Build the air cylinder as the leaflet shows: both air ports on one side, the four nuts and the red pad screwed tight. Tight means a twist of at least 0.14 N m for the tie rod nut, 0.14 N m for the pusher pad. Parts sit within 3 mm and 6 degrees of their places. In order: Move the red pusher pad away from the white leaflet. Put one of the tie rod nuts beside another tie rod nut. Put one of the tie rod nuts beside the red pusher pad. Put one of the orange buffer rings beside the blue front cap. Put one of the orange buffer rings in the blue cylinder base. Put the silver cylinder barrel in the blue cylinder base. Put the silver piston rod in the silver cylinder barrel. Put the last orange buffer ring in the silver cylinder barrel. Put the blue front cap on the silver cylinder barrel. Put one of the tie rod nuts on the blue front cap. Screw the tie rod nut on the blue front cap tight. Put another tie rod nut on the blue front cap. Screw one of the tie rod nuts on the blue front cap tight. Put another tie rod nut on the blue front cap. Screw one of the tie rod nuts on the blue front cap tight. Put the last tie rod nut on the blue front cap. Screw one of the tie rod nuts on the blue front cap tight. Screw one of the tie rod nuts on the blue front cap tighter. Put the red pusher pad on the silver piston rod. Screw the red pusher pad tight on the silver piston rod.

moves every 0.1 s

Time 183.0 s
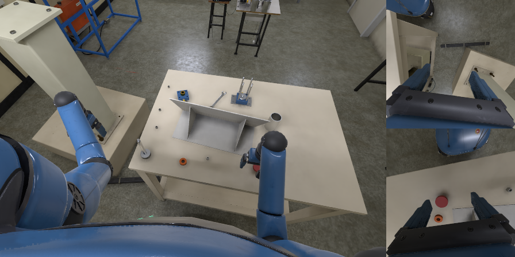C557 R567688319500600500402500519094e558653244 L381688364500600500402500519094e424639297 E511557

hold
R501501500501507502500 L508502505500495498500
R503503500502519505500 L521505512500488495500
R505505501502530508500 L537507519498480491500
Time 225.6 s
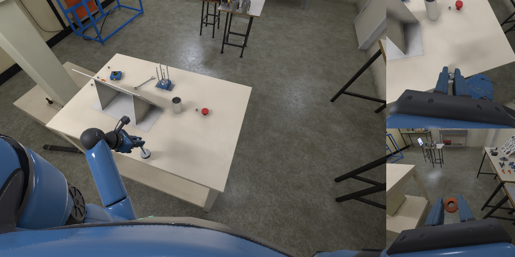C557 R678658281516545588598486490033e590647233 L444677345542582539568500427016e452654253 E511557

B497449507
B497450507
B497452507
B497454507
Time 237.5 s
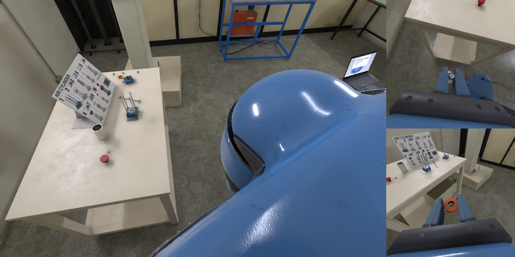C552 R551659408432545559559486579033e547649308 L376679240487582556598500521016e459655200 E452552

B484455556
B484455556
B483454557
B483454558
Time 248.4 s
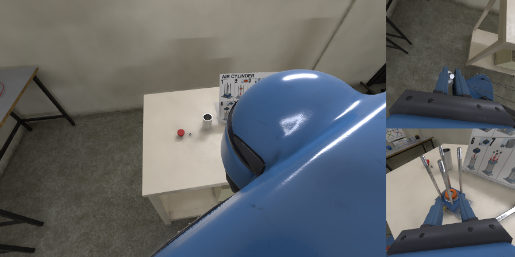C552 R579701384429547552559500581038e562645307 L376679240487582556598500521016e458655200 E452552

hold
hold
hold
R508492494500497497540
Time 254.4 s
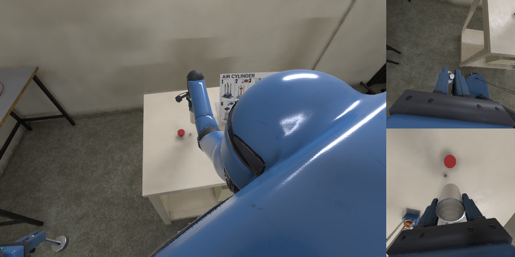C552 R501681417500600500441500581055e518632340 L377668274501584555600496503016e442654207 E452552

R445477480500485500500 L504478558501507501500
R444478480500486500500 L503478557501506501500
R444478480500486501500 L502478557502506501500
R443478480500485501500 L502478557502506501500
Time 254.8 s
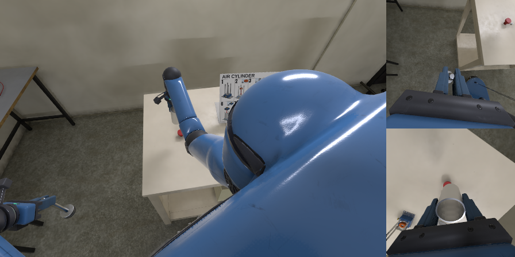C552 R479673410500600501427500568055e507633336 L378661297505583555600497495016e430649220 E452552

R443478480500484501500 L502478557501505501500
R443478479501484501500 L502479557501505502500
R444478479501485501500 L502480557502505502500
R445478479502486501500 L502479557502504501500
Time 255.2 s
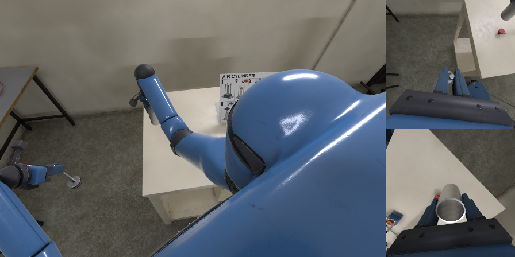C552 R451662399499600502411498546055e495629334 L379652326509582556599499486016e423640237 E452552

R446478480503486502500 L502478555501504501500
R451480481503487503500 L502479550501504502500
R458483484502489503500 L502482543502503502500
R469487487502491502500 L502486532501502502500
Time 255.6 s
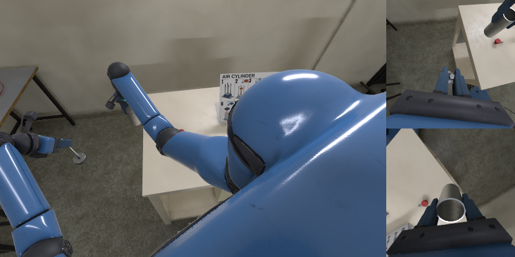C552 R430654392495600506404494529055e484624332 L380644347510582556598501480016e418628253 E452552

R480491491502494502500 L502489521
R491495495501497501500 L501493510
L500496502501500500500
R501498499
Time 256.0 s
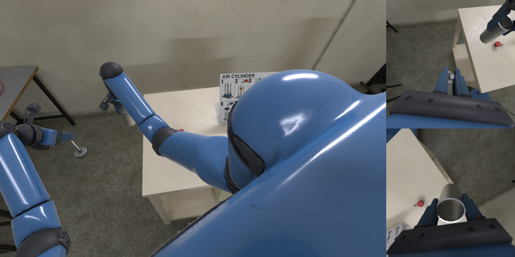C552 R426653390494600507403492524055e481623331 L381642351510582557598502480016e417623257 E452552

L500498498
hold
hold
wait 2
L501498498
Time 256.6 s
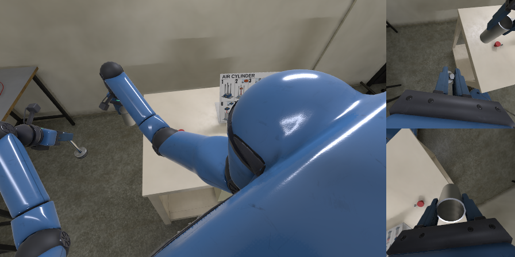C552 R426653390494600507403492524055e481623331 L381642351510582557598502480016e417623257 E452552

hold
hold
hold
B499499500
B498497501
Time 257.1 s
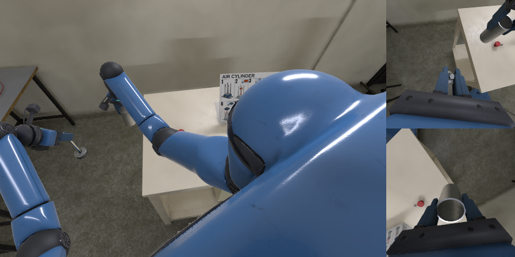C552 R426653390494600507403492524055e481623331 L381642351510582557598502480016e417624257 E452552

B495495501
R502498499 B492492501
B490488502
B488485503
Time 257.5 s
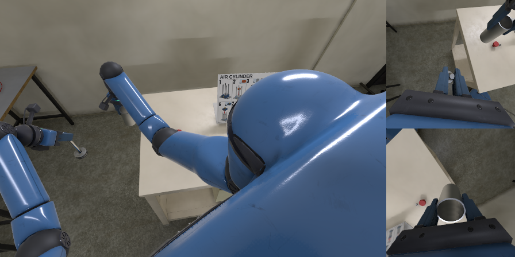C552 R426653390494600507403492524055e481623331 L381642351510582557598502480016e417624257 E452552

B485483503
B483480503
B481477504
B478475504
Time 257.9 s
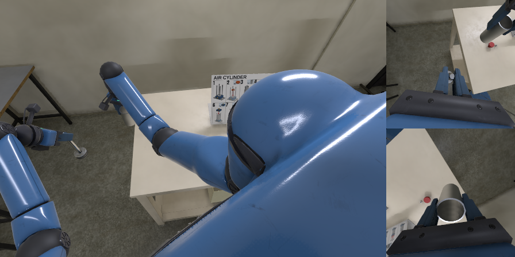C552 R426653390494600507403492524055e481623331 L381642351510582557598502480016e418624257 E452552

B476473505
L502497499 B475471505
B473469505
B471466505
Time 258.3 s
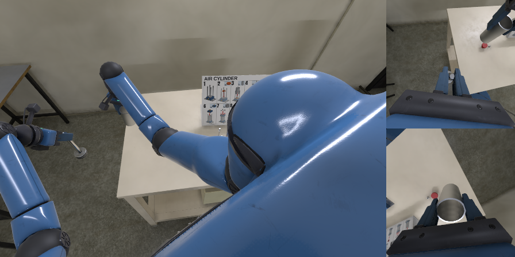C552 R426653390494600507403492524055e479623331 L381642351510582557598502480016e415624257 E452552

B470464506
B469463507
B467462507
B466461507
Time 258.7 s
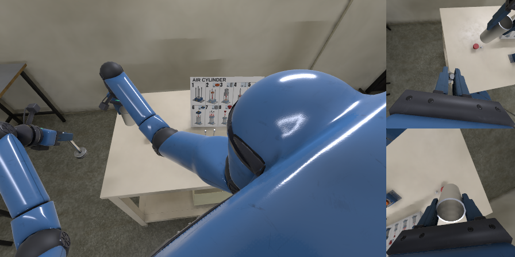C552 R426653390494600507403492524055e481623331 L381642351510582557598502480016e417623256 E452552

B465460507
B464458507
B464458507
B464458507
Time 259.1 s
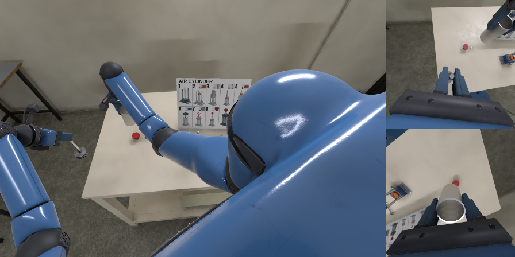C552 R426653390494600507403492524055e481623331 L380642351510582557598502480016e417624257 E452552

B464458507
B464457507
B464458507
B464459507
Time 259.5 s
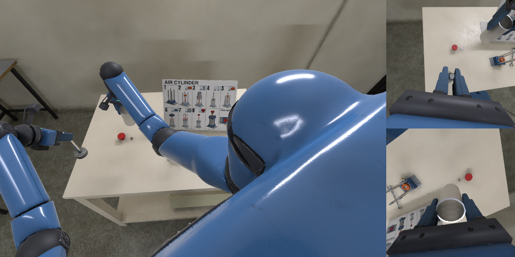C552 R426653390494600507403492524055e478623331 L380642351510582557598502480016e414624256 E452552

B465459507
B466460507
B467461507
B467462506
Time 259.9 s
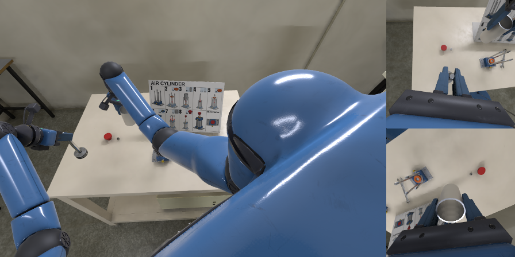C552 R426653390494600507403492524055e481623331 L380642351510582557598502480016e417624257 E452552

B469464506
B471466506
B472467506
B473469505
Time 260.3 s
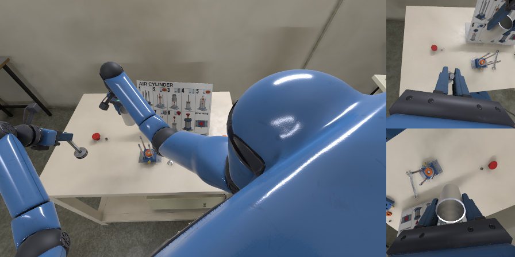C552 R426653390494600507403492524055e479623331 L380642351510582557598502480016e415624257 E452552

B475471505
B477473505
B479476504
B482479503
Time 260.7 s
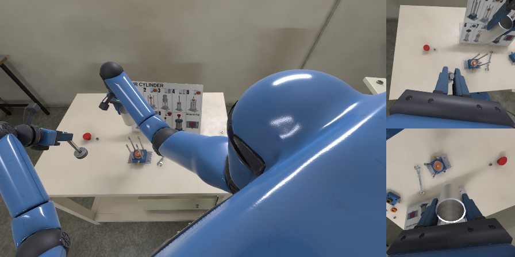C552 R426653390494600507403492524055e479623331 L380642351510582557598502480016e415624256 E452552

B484481503
B486484503
B488487502
B491489502
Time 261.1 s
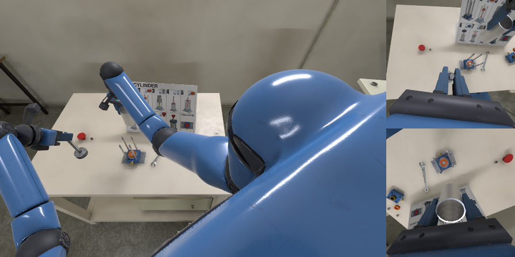C552 R426653390494600507403492524055e480623331 L380642351510582557598502480016e416624256 E452552

B493492502
B496496501
hold
hold
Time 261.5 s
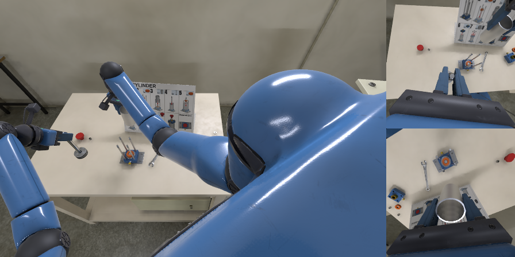C552 R426653390494600507403492524055e480623331 L380642351510582557598502480016e416624257 E452552

hold
hold
hold
hold
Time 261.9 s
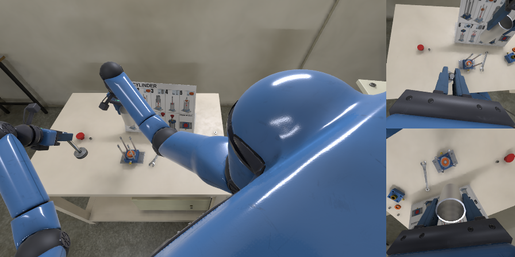C552 R426653390494600507403492524055e481623331 L381642351510582557598502480016e417623257 E452552

R496501489500496500500
R488505477499491499500
R483508466499488498500
R481509461498487497500
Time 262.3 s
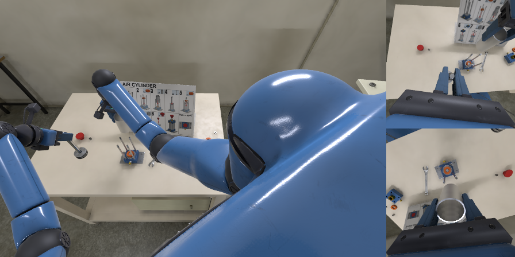C552 R420656379495600505401495511055e479625326 L380642351510582557598502480016e417623256 E452552

R486510466498489497500
R493510474498492498500
R500511484497495498500
R505509494497498498500
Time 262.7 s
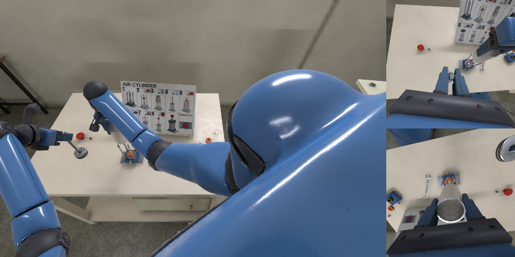C552 R418661370499600501400499500055e478627322 L380642351510582557598502480016e417624257 E452552

R505505498
R502502499
hold
hold
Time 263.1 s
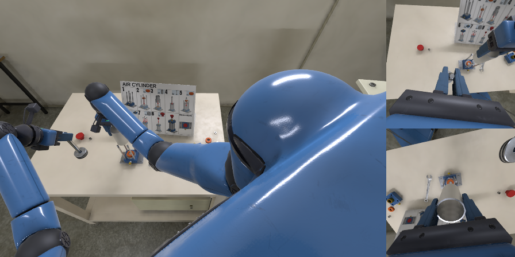C552 R418662369499600500400499500055e478628321 L380642351510582557598502480016e417623256 E452552

hold
hold
R501499500500501500500
R500500500
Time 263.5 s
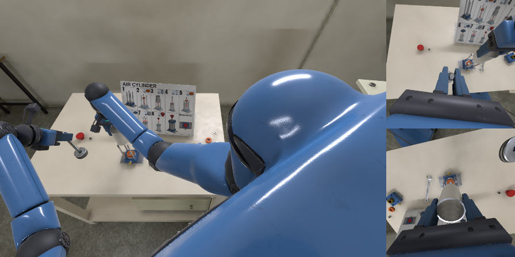C552 R418662369499600500400499500055e478628321 L380642351510582557598502480016e417624257 E452552

R500504500
R500507499
R500508499
R500507499
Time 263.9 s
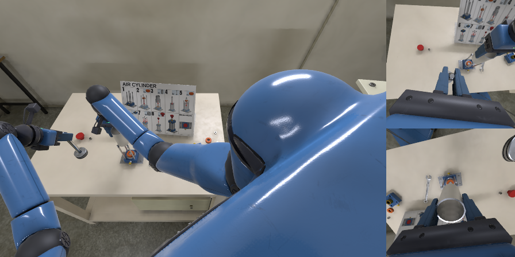C552 R418665369500600500400500501055e478628321 L380642351510582557598502480016e417624257 E452552

R500505499500500500500
hold
hold
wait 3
R500498498
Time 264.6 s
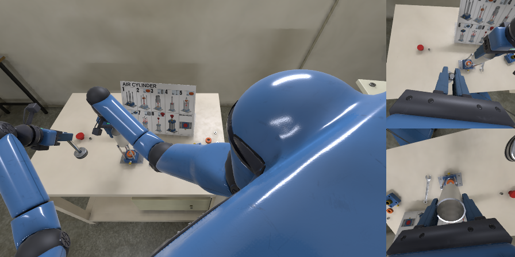C552 R418666369500600500400500501055e478629321 L380642351510582557598502480016e417624257 E452552

hold
hold
R500513499
R499527499
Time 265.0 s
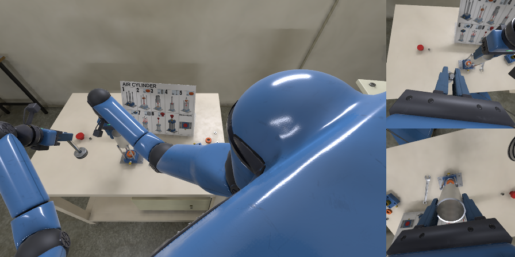C552 R418671369500600500400500501055e478629320 L380642351510582557598502480016e417623257 E452552

R500534498
R500535498
R500536498
R501534498
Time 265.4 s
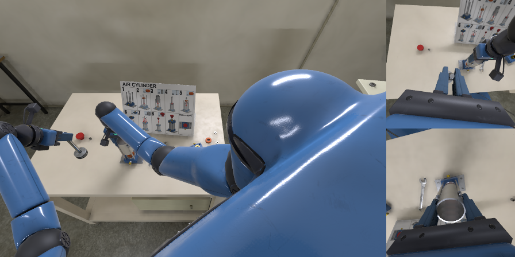C552 R418686369500600500400500501055e480631319 L380642351510582557598502480016e417623256 E452552

R500529498
R500524498
R500517498
R500511499
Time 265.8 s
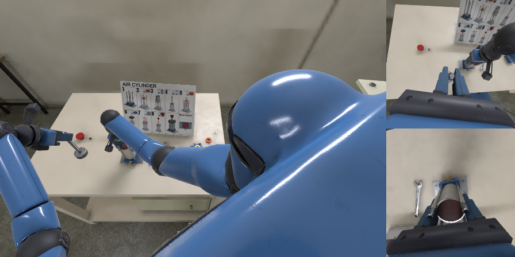C552 R418696369500600500400500501055e480631319 L380642351510582557598502480016e417624256 E452552

R500505499
hold
R500500498
hold
R500500498500500500521
hold
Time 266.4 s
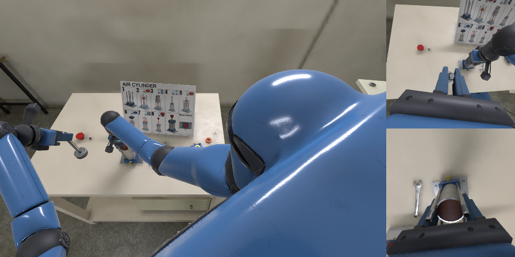C552 R418697369501600501400501501055e480631319 L380642351510582557598502480016e417624257 E452552

hold
hold
hold
hold
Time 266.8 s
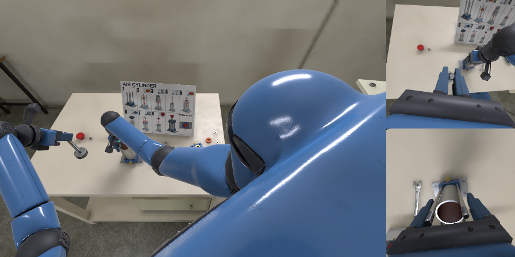C552 R418697369500600500400500501076e480631319 L380642351510582557598502480016e417624257 E452552

hold
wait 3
R501500500
R501500501
hold
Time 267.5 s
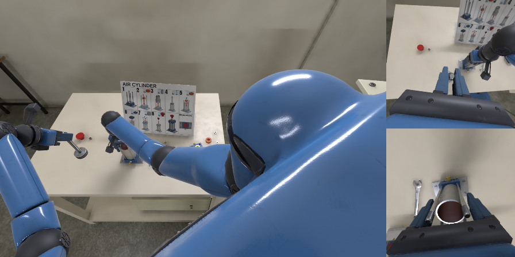C552 R418697369500600500400500501076e480631319 L380642351510582557598502480016e417624257 E452552

hold
hold
R500486499
R500471499
R501458499500501500500
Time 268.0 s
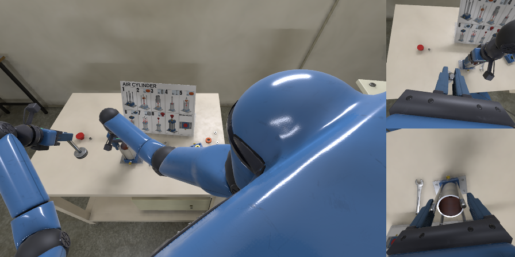C552 R418691369500600500400500501076e481631319 L380642351510582557598502480016e417624257 E452552

R505451499500504501500 L503498500
R516451503503513505500 L512498508500503500500
R529457508505523508500 L524497517500507500500
R545474510504527507500 L538495525500510499500
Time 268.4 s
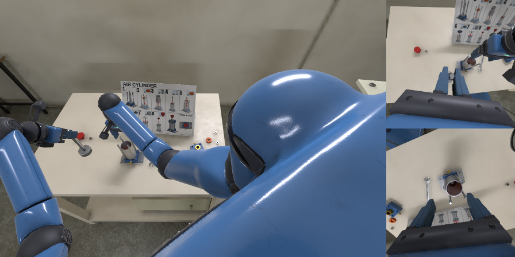C552 R425670371493600506402492520076e487636318 L386642355513582556597502475016e419622260 E452552

R556492510502528505500 L547495529500512499500
R561508509499525501500 L544496525500511499500
R561518508497521498500 L535498518500508499500
R559522509497519498500 L519505510500505500500
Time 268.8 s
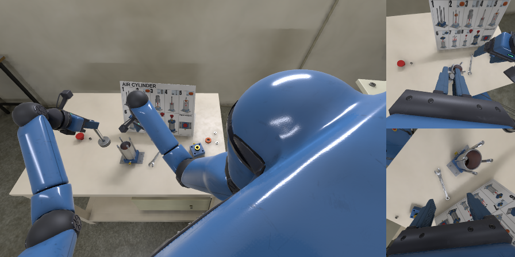C552 R450672375493599508417489555076e500645313 L403641366523582553592500460016e423617266 E452552

R557522511498518498500 L506512502
R557522513498519499500 L500509498
R556521513499520500500
R557520512499521499500
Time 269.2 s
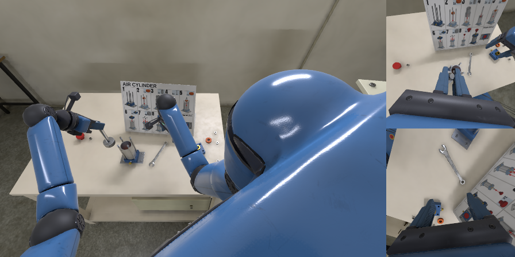C552 R476682381495600507436492577076e514649310 L406645367524582552591500458016e425618267 E452552

R559520510498523499500
R558521509496523498500
R556522509494522498500
R552525513494520498500
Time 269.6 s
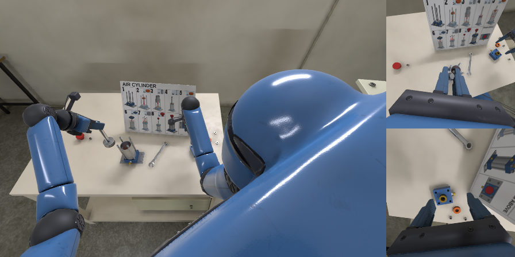C552 R501691385499600501467499594076e521650309 L405645367524582552591500458016e424618266 E452552

R548528517495518498500
R542526521499516499500
R535521523502513499500
R527514520503510499500
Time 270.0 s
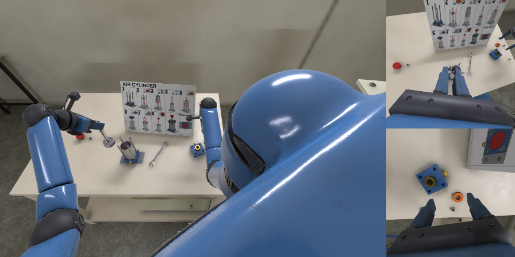C552 R520703394500600497491503600076e526648315 L406645367524582552591500458016e425618266 E452552

R518508514503506500500
R509504507502503500500
hold
hold
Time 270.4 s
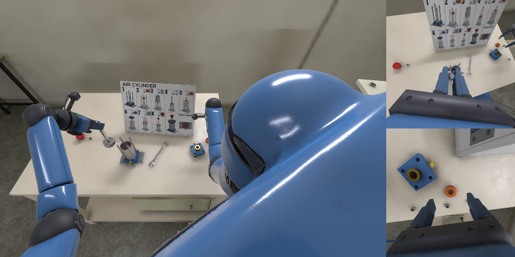C552 R525706398500600500498500600076e527647318 L405645367524582552591500458016e425618266 E452552

hold
R500499500
hold
L505499501
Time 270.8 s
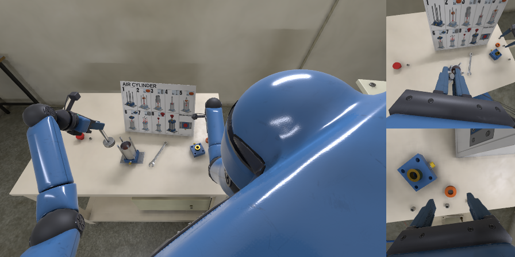C552 R525705398500600500497500600076e527647318 L406645367524582552591500458016e425618266 E452552

L516499505
L525499508
L528498509
L525501508
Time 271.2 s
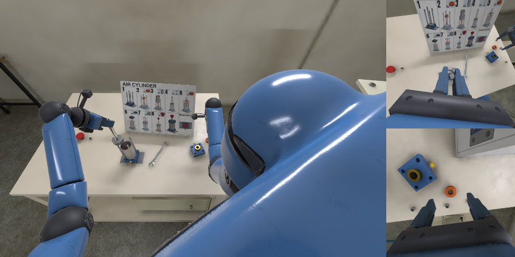C552 R525705398500600500497500600076e527647318 L416645371524582552591500458016e429618268 E452552

L516506505
L508511502
L502516500
L500517500
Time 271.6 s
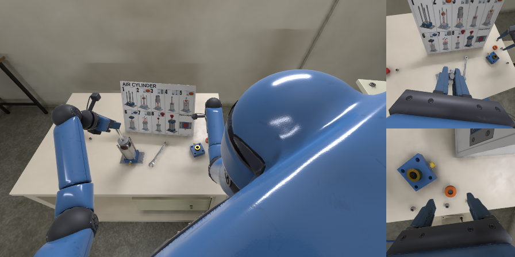C552 R525705398500600500497500600076e527647318 L419650372524582552591501458016e432620268 E452552

L500514499
L501508499
L501503499
hold
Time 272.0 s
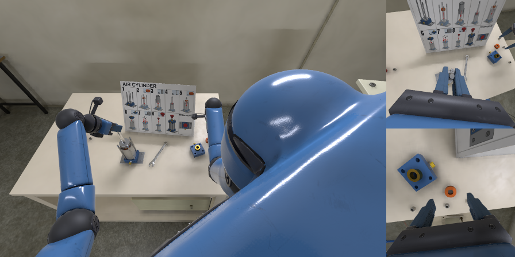C552 R525705398500600500497500600076e527647318 L419655372524582552591500458016e432621267 E452552

hold
hold
hold
hold
hold
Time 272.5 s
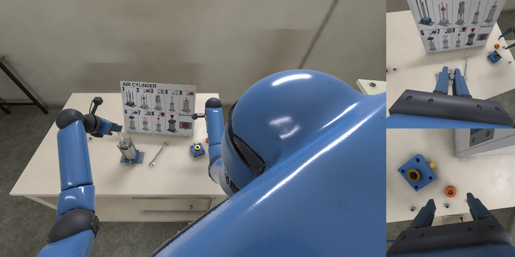C552 R525705398500600500497500600076e528647318 L419655372524582552591500458016e432621267 E452552

L500500500
L499503500
L499507499
L500508499
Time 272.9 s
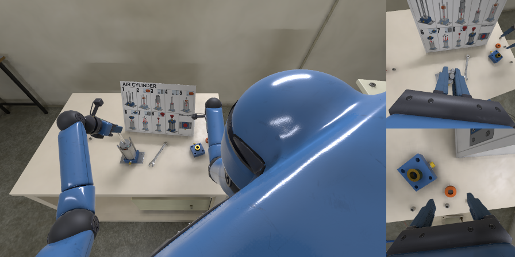C552 R525705398500600500497500600076e527647318 L419658372524582552591500458016e432621267 E452552

L500508499
L500504499
hold
hold
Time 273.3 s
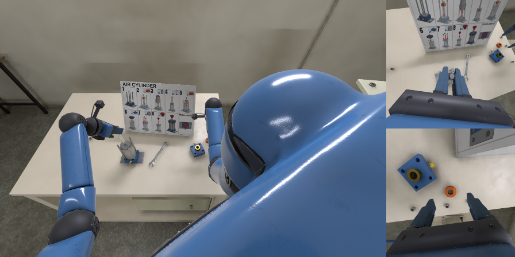C552 R525705398500600500497500600076e527647318 L419660372524582552591500458016e432621267 E452552

L500510500
L500521500
L501526499
L500524499
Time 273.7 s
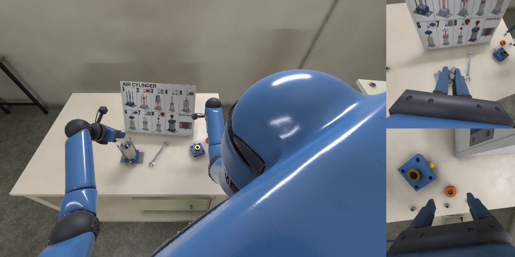C552 R525705398500600500497500600076e527647318 L419669372524582552591500458016e432622266 E452552

L500520499
L500514499
L500510499
L500507499
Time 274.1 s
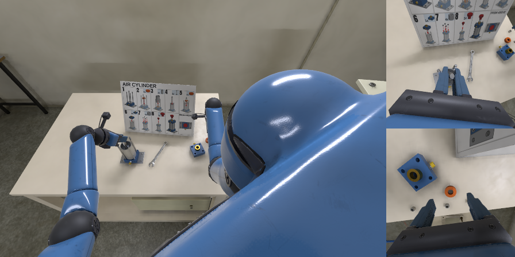C552 R525705398500600500497500600076e527647318 L419676372524582552591500458016e432622266 E452552

L500503499
hold
hold
L500500499500500500515
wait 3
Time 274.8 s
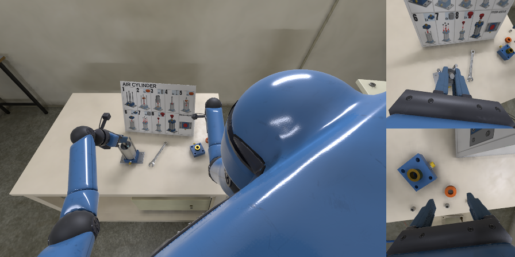C552 R525705398500600500497500600076e527647318 L419676372524582552591500458021e432622266 E452552

hold
hold
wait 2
R500509500 L493490488
R500517500500499500500 L482481476500499500500
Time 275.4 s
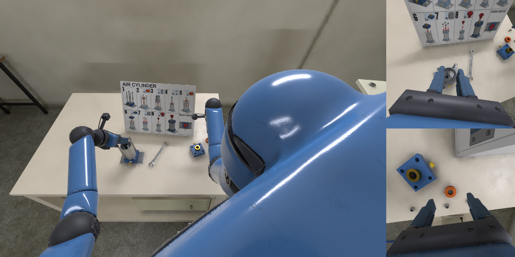C552 R525707398500600500497500600076e527647318 L418675370524582552591500458031e432624264 E452552

R500512499 L462484473500495500500
L445492475500491500500
L437497476500489499500
L437500476500489499500
